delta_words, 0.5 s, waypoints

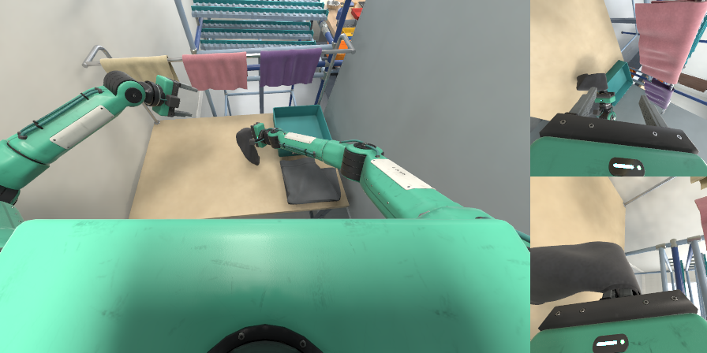R -94 708 629, -71 44 55, -22 -88 43, 4. L -274 448 545, 47 67 58, 39 -74 54, 80. Base. Head 0 62. Camera 901, 0 88 47, 100 0 0

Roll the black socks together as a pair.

R right 0 tipaway 0 close 4 L right 0 tipaway 0 B500500500 E500500
